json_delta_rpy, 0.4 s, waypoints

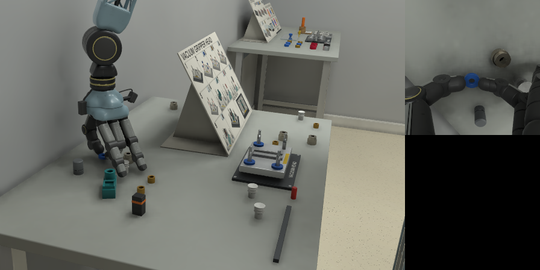R 695 261 16, 0 0 -100, -93 36 0, 19, tips 0 -23 157, 30 115 165, 0 19 159, -30 117 163. Base. Camera 49 1141 488, 37 -86 -35, -91 -41 5

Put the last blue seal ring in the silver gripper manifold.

{"arm": {"position": {"x": 0.0, "y": 0.2, "z": 12.0}, "rotation": {"roll": 0.2, "pitch": 0.3, "yaw": -0.4}, "grip": 0.03, "thumb": {"thumb_x": 0.0, "thumb_y": 6.2, "thumb_z": -2.9}, "index": {"index_x": 0.0, "index_y": 2.7, "index_z": -2.0}, "middle": {"middle_x": 0.0, "middle_y": -8.5, "middle_z": -3.1}, "ring": {"ring_x": 0.0, "ring_y": -5.7, "ring_z": 4.0}}, "base": {"forward": 0.6, "left": 0.0, "turn_left": 0.0}}
